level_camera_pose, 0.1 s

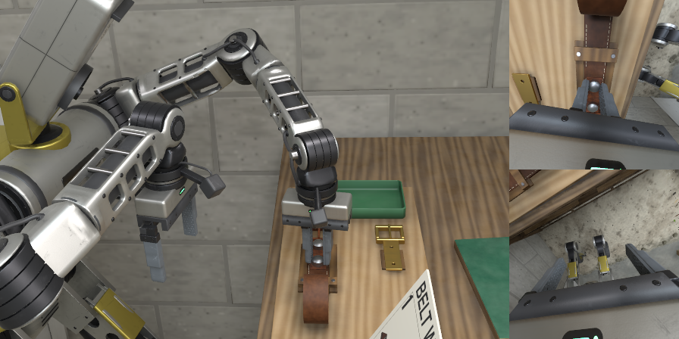R -156 603 852, 0 100 0, -31 0 -95, 110. L 68 721 981, 0 100 0, -96 0 27, 20. Camera 764, -3 48 87, 100 6 0
R461651463500600500469500405110 L517680495500600500404500527020

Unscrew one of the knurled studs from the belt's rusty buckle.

L517681495500600500403500523000
